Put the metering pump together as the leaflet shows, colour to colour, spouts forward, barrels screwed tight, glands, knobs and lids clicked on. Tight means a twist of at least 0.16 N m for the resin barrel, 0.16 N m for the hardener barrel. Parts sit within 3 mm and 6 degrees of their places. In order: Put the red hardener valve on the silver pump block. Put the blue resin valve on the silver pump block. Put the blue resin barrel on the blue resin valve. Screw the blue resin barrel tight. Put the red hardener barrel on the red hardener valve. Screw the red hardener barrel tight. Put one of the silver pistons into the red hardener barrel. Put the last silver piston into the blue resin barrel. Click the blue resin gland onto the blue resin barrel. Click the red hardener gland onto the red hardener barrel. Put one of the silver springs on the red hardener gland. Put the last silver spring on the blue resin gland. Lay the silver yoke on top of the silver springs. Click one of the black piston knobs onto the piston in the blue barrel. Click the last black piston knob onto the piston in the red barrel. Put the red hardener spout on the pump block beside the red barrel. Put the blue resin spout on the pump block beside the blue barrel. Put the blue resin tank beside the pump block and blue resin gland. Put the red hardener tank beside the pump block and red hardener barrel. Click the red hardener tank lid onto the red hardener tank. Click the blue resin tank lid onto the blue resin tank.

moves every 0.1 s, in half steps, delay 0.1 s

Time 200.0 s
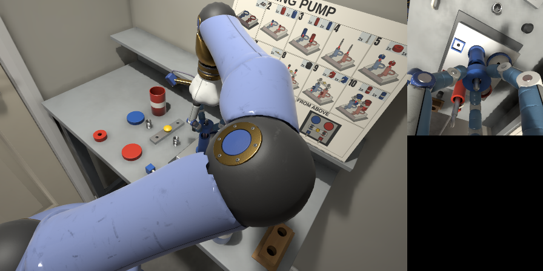C547 R509608362499600498570502572033t500479646i522513646m477514646e513544282

hold
R500502500
R500504500
R500506500
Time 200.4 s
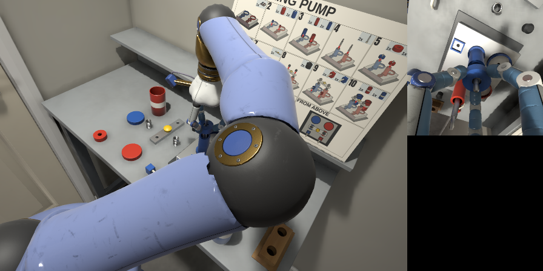C547 R509609362499600498570502572033t500479646i522513646m477514646e513544282

R500508498
R498510498
R500510500
R500510502
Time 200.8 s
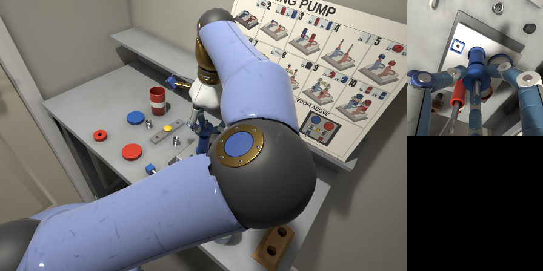C547 R509610362499600498570502572033t500479646i522513646m477514646e513545282

R500510500
R500510498e506510499
R500510500
R500510500
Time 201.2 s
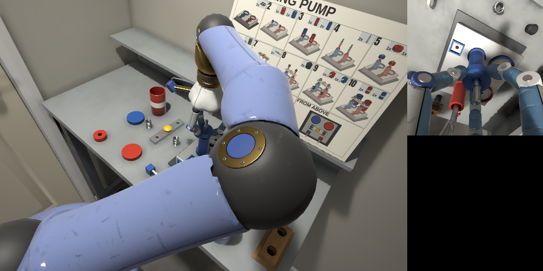C547 R509613362499600498569502572033t500479646i522513646m477514646e514546282

R500508500
R500504500
R500504500
hold
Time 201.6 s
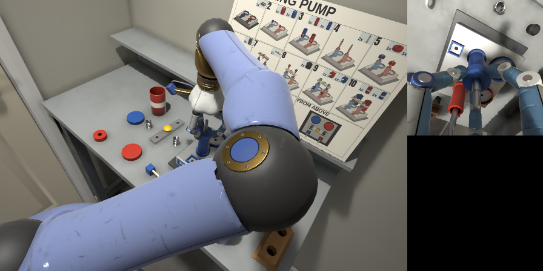C547 R509614362499600498570502572033t500479646i522513646m477514646e515547282

R500502498
R500504500
R500504500
Rt499520490m526483485
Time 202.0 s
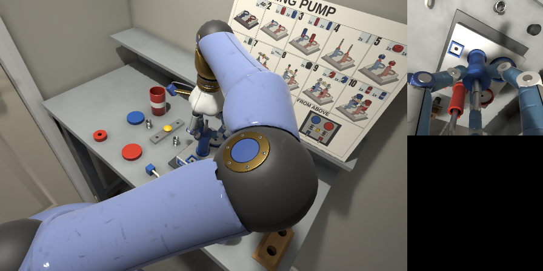C547 R509615362499600498570502572033t500479646i522513646m477514646e515547282

R498502500
R498504500
R500504500
hold
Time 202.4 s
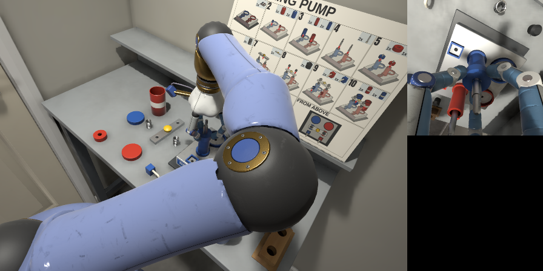C547 R509616362499600498570502572033t500479646i521513646m476514646e515548282

R500502500
hold
R500504500
Rt499521489i475485485m527483484
R500500500t499523488i473484483m529482482
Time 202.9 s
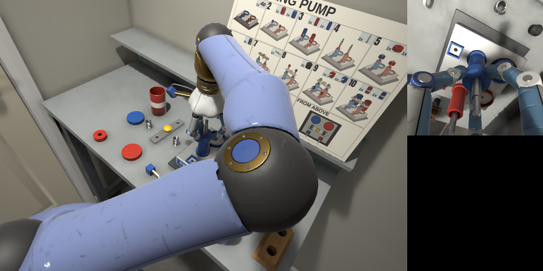C547 R509617362499600498570502572033t500479646i521513645m476514646e515548282

Rt499524487i472483482m531481480
Rt499524487
Rt499524487
Rt499524487
hold
Rt499523489i474484484m529482482
Rt499520491i477486487m527484485
R498502500t499520491
Rt499520490
R500504500t499523488i473484484m530482482
Rt499526486i470482480m533480478
R498506500t499528484i468480477m536479475
Rt499528484
Rt499528484
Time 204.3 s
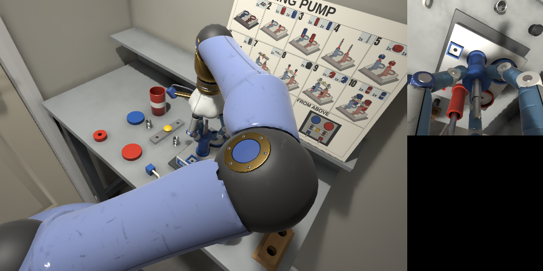C547 R509617362499600498570502572033t500479646i521513645m477514646e515548282

Rt499528484m535479476
Rt499528485i468480478
Rt499528485
Rt499528485
Rt499528484
Rt499528484
Rt499528485
R500504500t499528485
R500502500t499527485
R500500500t499528484m536479475
R500498500t499528484
R500496500t499528484
Rt499524488i473483483m532481480
R498496500t499521490i476485486m529483483
Rt499524488i473483483m532481480
Rt499527485i470481479m535479476
Rt499528484i468480478m536479474
Rt499528484
Rt499528484
Rt499528484
Rt499528484
Rt499524487i472483482m532481479
Rt499511496i487492495m515491494
R498498500t500499500i500500501m500500501
R498500500t500499500i501500500m499500500
Rt500498499i501500499m499500499
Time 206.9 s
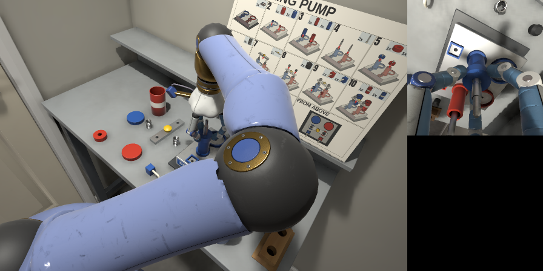C547 R509616362499600498570502572036t500478647i522514647m475515647e515548282

Rt500498499i502500499m499500499
R500500500t500495500i504502500m497502500
Rt500488500i510505500m492505500
Rm491505500
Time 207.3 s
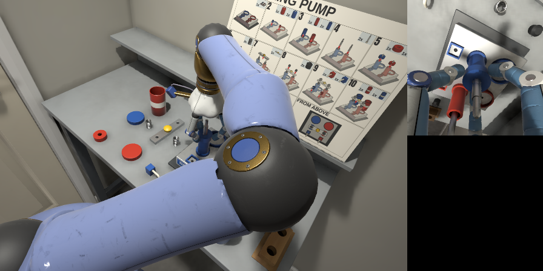C547 R509617362499600498570502572043t500474646i525515646m472516647e515548282

Rt500492500i505502500m495503500
R500494500m500499500
R500488500m503498500
R502476500500498500500
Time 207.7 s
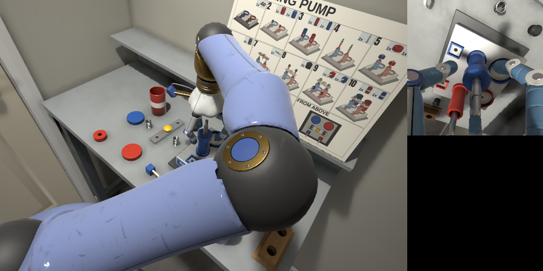C547 R509616362499600498570502572058t500464646i532518646m467519647e515547282

R502464500i500500501
R502448500500498500500
R502434500500496500500
R496426501500494500500e485478504
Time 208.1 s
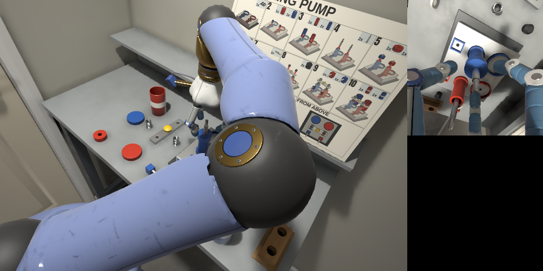C547 R509607362499600498568502573057t500464646i532518647m469518647e513544282

R485424506500494500500
R462448513500496500500
R435480519500496500500
R418502521500494500500e488490529
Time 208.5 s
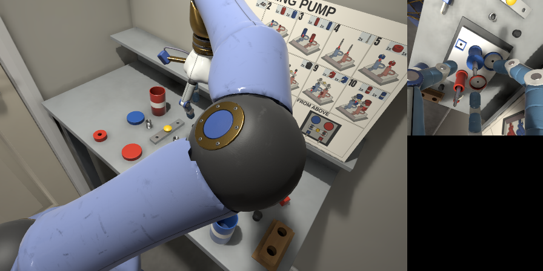C547 R503594364499600499566501575057t500464646i532518647m469518647e509539283

R416512521500494500500
R418516523500496500500
R418516521500496500500e487494537
R416516521500494502500
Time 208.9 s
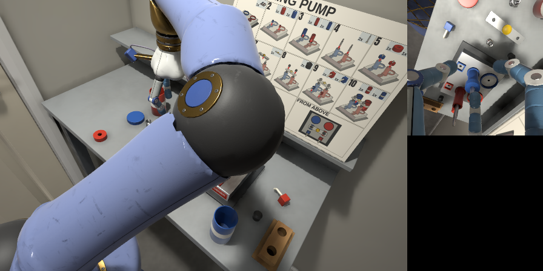C547 R485596368500600498563501578057t500464646i532518647m469518647e506536289

R418516523
R418516523502496502500
R416516523502494500500e480498544
R416516521502494502500
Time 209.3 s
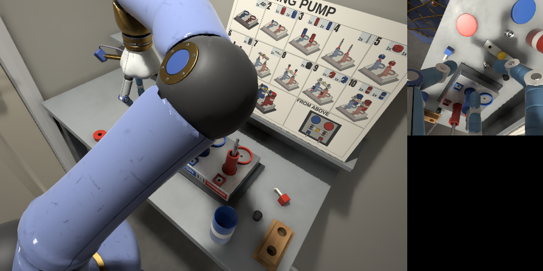C547 R468600373500600499560501580057t500464646i532518647m469518647e502535298

R416518521500494502500
R418516521
R418516523502496500500e470502552
R418518523502494500500
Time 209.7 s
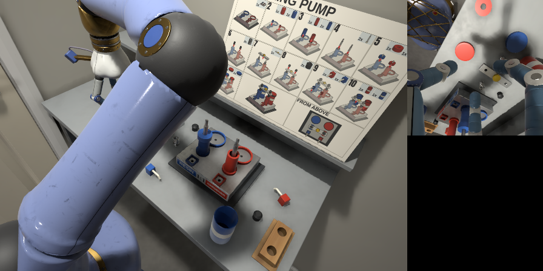C547 R450604377500600498557501582057t500464646i532518647m469518647e495534309

R420524521502494502500
R427538518502494502500
R445540515e500548555
R475524509e520560541
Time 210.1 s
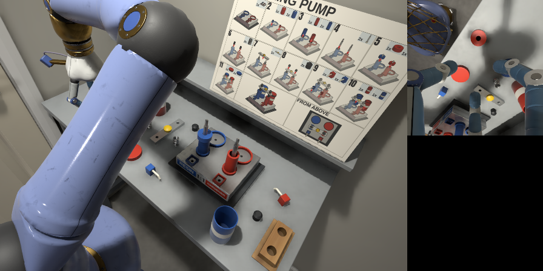C547 R433611381500600499553501585057t500464646i532518647m469518647e488536321

R495508503
hold
hold
hold
